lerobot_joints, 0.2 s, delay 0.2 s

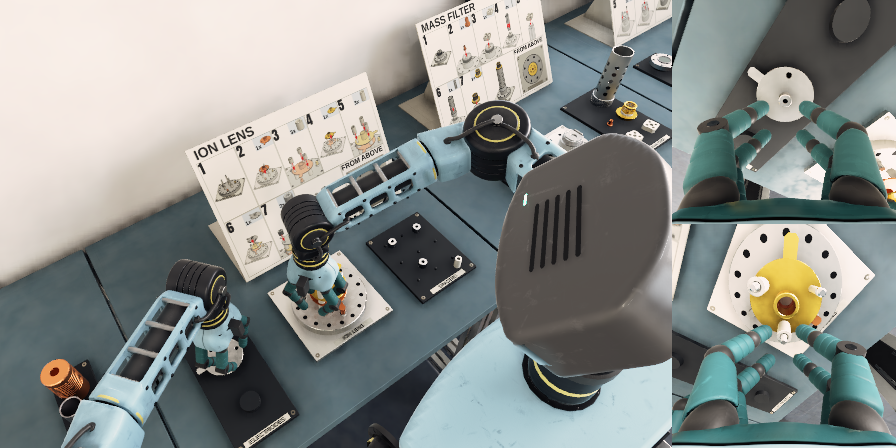R joints 96 6 -107 85 -82 74 42, 442 42 89, 0 0 -100, -82 -57 0, 24, tips 18 -20 131, 19 20 131, -19 18 130, -19 -18 131. L joints 76 53 -88 104 -101 82 0, 466 222 57, 0 0 -100, 62 -78 0, 30, tips 19 23 131, 19 -23 131, -19 -23 131, -19 22 131. Torso joints 731. Base. Camera 11 264 892, 54 -34 -77, -57 -82 -4
{"right_j1.pos": 95.9, "right_j2.pos": 6.3, "right_j3.pos": -107.0, "right_j4.pos": 85.0, "right_j5.pos": -82.5, "right_j6.pos": 74.2, "right_j7.pos": 42.0, "right_grip.pos": 21, "right_thumb_x.pos": 18.3, "right_thumb_y.pos": -19.9, "right_thumb_z.pos": 131.4, "right_index_x.pos": 18.6, "right_index_y.pos": 19.9, "right_index_z.pos": 131.2, "right_middle_x.pos": -18.6, "right_middle_y.pos": 18.2, "right_middle_z.pos": 130.5, "right_ring_x.pos": -18.6, "right_ring_y.pos": -18.3, "right_ring_z.pos": 130.5, "left_j1.pos": 75.6, "left_j2.pos": 53.0, "left_j3.pos": -88.2, "left_j4.pos": 103.7, "left_j5.pos": -101.1, "left_j6.pos": 82.4, "left_j7.pos": -0.1, "left_grip.pos": 27, "left_thumb_x.pos": 18.7, "left_thumb_y.pos": 23.1, "left_thumb_z.pos": 131.2, "left_index_x.pos": 18.6, "left_index_y.pos": -23.2, "left_index_z.pos": 131.0, "left_middle_x.pos": -18.6, "left_middle_y.pos": -22.8, "left_middle_z.pos": 131.3, "left_ring_x.pos": -18.6, "left_ring_y.pos": 22.5, "left_ring_z.pos": 131.2, "t1.pos": 730.7, "forward.pos": 0.0, "left.pos": 0.0, "turn_left.pos": 0.0}

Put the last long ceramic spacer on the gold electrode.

{"right_j1.pos": 101.1, "right_j2.pos": 15.5, "right_j3.pos": -104.7, "right_j4.pos": 95.5, "right_j5.pos": -80.4, "right_j6.pos": 77.3, "right_j7.pos": 42.9, "right_grip.pos": 21, "right_thumb_x.pos": 18.3, "right_thumb_y.pos": -19.8, "right_thumb_z.pos": 131.5, "right_index_x.pos": 18.6, "right_index_y.pos": 20.6, "right_index_z.pos": 131.4, "right_middle_x.pos": -18.6, "right_middle_y.pos": 19.0, "right_middle_z.pos": 130.6, "right_ring_x.pos": -18.6, "right_ring_y.pos": -20.0, "right_ring_z.pos": 130.9, "left_j1.pos": 75.6, "left_j2.pos": 53.0, "left_j3.pos": -88.2, "left_j4.pos": 103.8, "left_j5.pos": -101.1, "left_j6.pos": 82.5, "left_j7.pos": 0.0, "left_grip.pos": 27, "left_thumb_x.pos": 18.7, "left_thumb_y.pos": 23.0, "left_thumb_z.pos": 131.2, "left_index_x.pos": 18.6, "left_index_y.pos": -23.2, "left_index_z.pos": 130.8, "left_middle_x.pos": -18.6, "left_middle_y.pos": -22.1, "left_middle_z.pos": 130.6, "left_ring_x.pos": -18.6, "left_ring_y.pos": 22.8, "left_ring_z.pos": 131.3, "t1.pos": 730.7, "forward.pos": 0.0, "left.pos": -0.1, "turn_left.pos": 0.0}
